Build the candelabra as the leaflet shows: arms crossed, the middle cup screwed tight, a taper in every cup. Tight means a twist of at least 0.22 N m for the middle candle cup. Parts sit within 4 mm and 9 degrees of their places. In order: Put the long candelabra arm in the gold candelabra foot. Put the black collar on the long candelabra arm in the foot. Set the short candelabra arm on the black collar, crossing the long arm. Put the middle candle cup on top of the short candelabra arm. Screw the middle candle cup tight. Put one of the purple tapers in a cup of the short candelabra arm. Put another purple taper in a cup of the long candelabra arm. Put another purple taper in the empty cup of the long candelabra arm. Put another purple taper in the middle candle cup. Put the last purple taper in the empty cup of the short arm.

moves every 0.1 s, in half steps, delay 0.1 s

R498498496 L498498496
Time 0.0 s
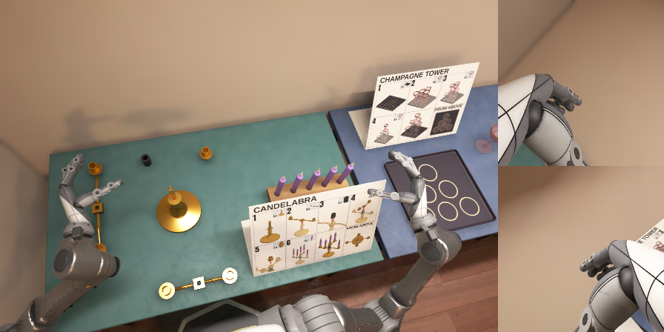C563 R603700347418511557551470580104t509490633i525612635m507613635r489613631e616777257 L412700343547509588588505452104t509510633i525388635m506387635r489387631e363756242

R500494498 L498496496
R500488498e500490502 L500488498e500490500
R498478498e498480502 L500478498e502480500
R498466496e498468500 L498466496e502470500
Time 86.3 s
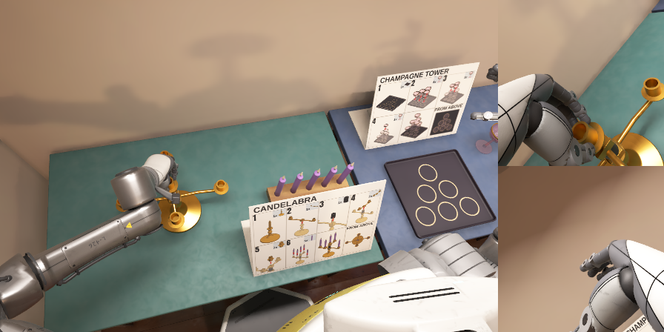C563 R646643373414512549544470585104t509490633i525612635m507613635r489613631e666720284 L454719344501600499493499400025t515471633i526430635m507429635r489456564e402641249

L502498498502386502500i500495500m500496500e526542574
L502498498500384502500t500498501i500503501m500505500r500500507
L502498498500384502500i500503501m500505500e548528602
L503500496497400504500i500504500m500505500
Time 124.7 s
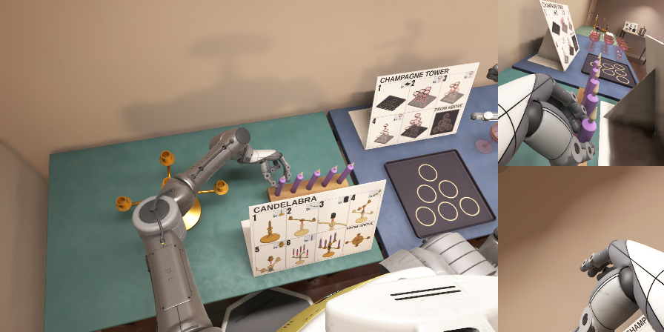C563 R646643373414512549544470585104t509490633i525612635m507613635r489613631e666720284 L540748361548566442423500436020t515469634i525432635m507434636r489456571e459685303

Lt500501500i500505500m500499500
Li500505500m500499500
L499498496t501494498i500501499m500503498
Lt501487497i500502498m500506498r500500497
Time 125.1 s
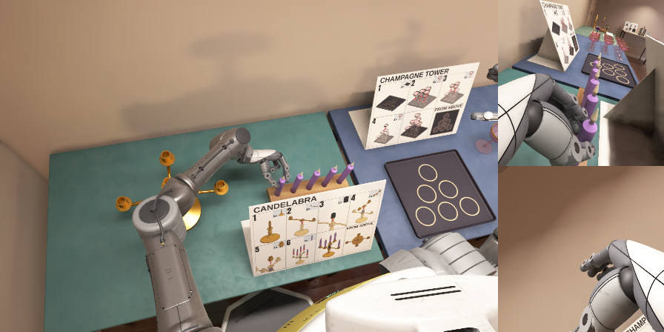C563 R646643373414511549544470585104t509490633i525612635m507613635r489613631e666720284 L540748361548566442423500436018t515470634i525437636m507435636r489456571e459685303

Lt501490498i500501499m500505499
L499496496t501493499m500503499r500500497
Lt501493498i499504499m499505498r500500497
Lt501491498m499506498r500500497
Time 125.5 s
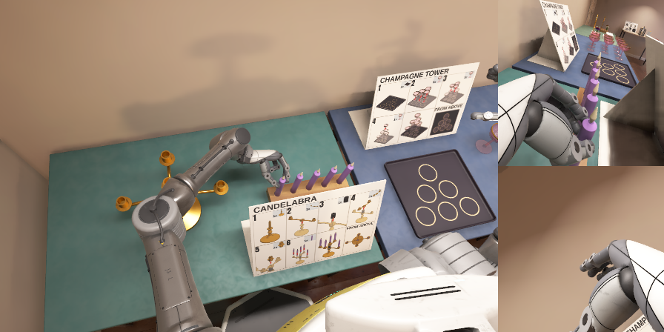C563 R646643373414512549544470585104t509490633i525612635m507613635r489613631e666720284 L540748361548566442423500436016t516467634i526435636m507435636r489456568e459685303

L501484496t501491498r500499497
L501462496t501490498r500499497
L498450498t501490498i499504499r500499497
L498448498t501490497r500499497
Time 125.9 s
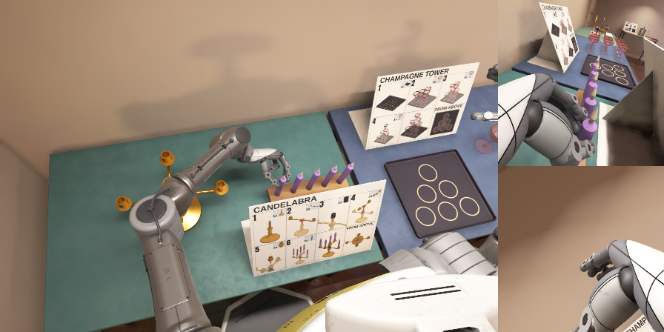C563 R646643373414511549544470585104t509490633i525612635m507613635r489613631e666720284 L540743361548566442423500436015t516467634i526436635m506436636r489455564e456682303

L499462496t501490497i499505498m500506497r500499497
L501480496t501489497i499506498r500499498
L500494498t501488497r500499499
Lt501488497
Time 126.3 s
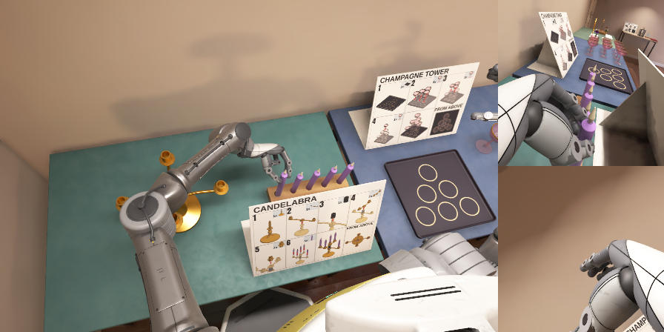C563 R646643373414511549544470585104t509490633i525612635m507613635r489613631e666720284 L540737361548566442423500436015t516467634i525436635m507436635r489454561e454679303

Lt501488496
L490482497500496500500t501488497
L476458497500488500500t501488497e461462492
L456430498502480502500t501488497m500507497e432440480
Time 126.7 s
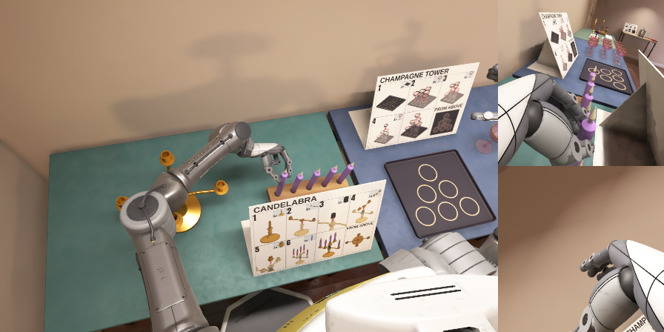C563 R646643373414511549544470585104t509490633i525612635m507613635r489613631e666720284 L539735361549566443424500435015t516467634i525436635m507436635r489454560e450676302

L440414498502474502500t501487497e418428468
L428406498502470502500t501487497e415424458
L419408499500468500500t501487496e420418452
L415414500500468500500t501488496
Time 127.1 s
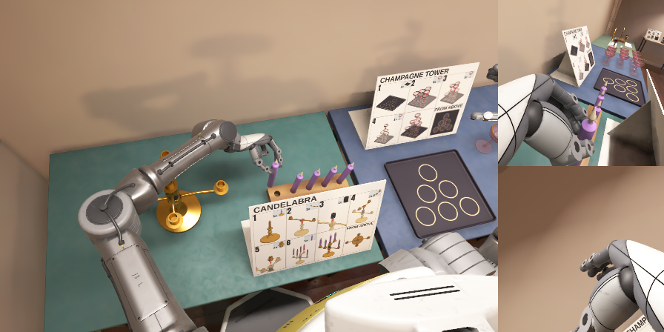C563 R646643373414511549544470585104t509490633i525612635m507613635r489613631e666720284 L527718362558568455439500421015t516467634i525436635m507436635r489454560e432659294

L411424500500468502500t501488496
L405430501502470502500t501488497
L399436500502470502500t501488497
L395444499502470502500t501488497e456440439
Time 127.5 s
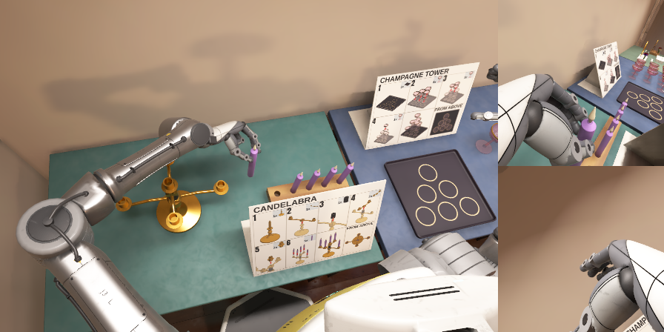C563 R646643373414511549544470585104t509490633i525612635m507613635r489613631e667720284 L508703364566569470459500409015t516467634i525436635m507436635r489454560e419644281

L393452501502470502500t501487497e462444438
L389458500502470502500t501487497e466456439
L389464500500468500500t501487497e470462439
L387470502500468502500t501488496
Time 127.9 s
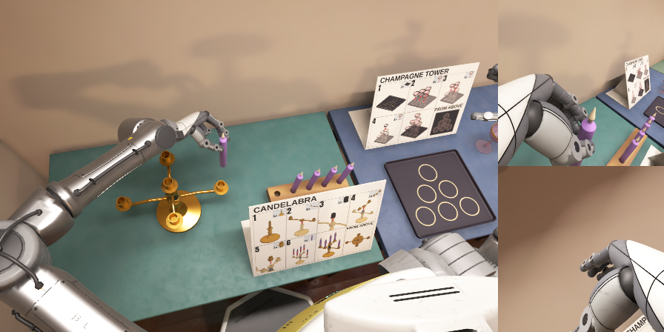C563 R646643373414511549544470585104t509490633i525612635m507613635r489613631e666720284 L488694365570570484477501403015t516467634i525436635m507436635r489454560e413635271

L387472502502468502500t501488496
L387478500502470502500t501488496
L387480500502470502500t501488497
L401486502502474502500t501488497e493478467
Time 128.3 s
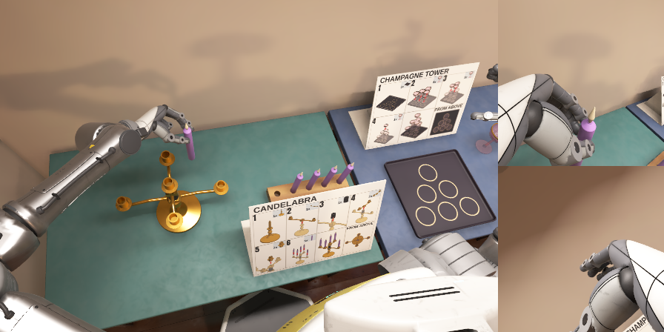C563 R646643373414511549544470585104t509490633i525612635m507613635r489613631e666720284 L462688367571570503503501400015t516467634i525436635m507436635r489454560e407628257

L425488502502480502500t501488497e497482479
L456492500500486502500t501487497
L482496497t501487497
Lt501488497
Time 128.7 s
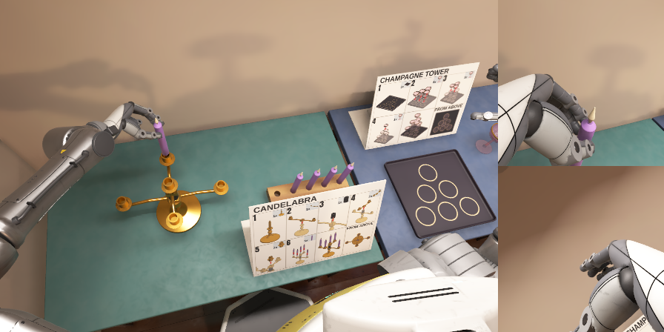C563 R646643373414512549544470585104t509490633i525612635m507613635r489613631e666720284 L448686369569571513516502401015t516467634i525436635m507436635r489454560e406625254

Lt501488496
Lt501488496
L498500498t501488496
L496502499500500498500t501488497
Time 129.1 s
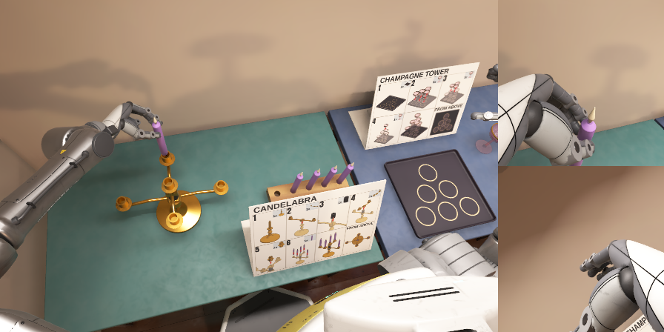C563 R646643373414512549544470585104t509490633i525612635m507613635r489613631e666720284 L448687369569571513516502401015t516467634i525436635m507436635r489454560e406625254

L496506499t501488497
L498508498t501488497
L500508498t501488497
Lt501488497
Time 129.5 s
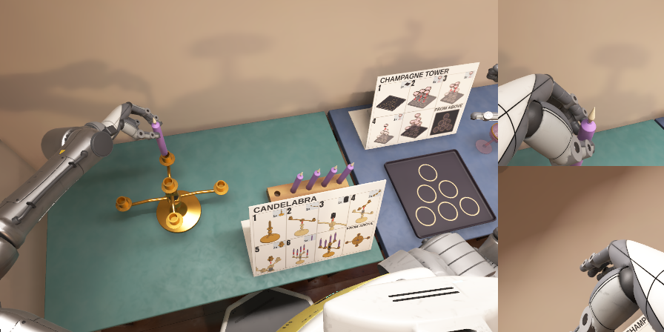C563 R646643373414512549544470585104t509490633i525612635m507613635r489613631e666720284 L448688369570571513516501401015t516467634i525436635m507436635r489454560e406627254

L501506496t501488497
L501508496t501488497
L501512496t501488497m499507497
L499510496t501488497
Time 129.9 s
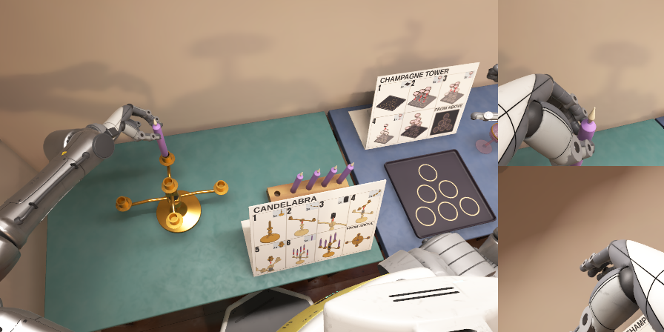C563 R646643373414512549544470585104t509490633i525612635m507613635r489613631e666720284 L448690369570571513516501401015t516467634i525436635m507436635r489454560e406628254

L499508496t501488497
Lt501488497
Lt501488497
Lt500488497
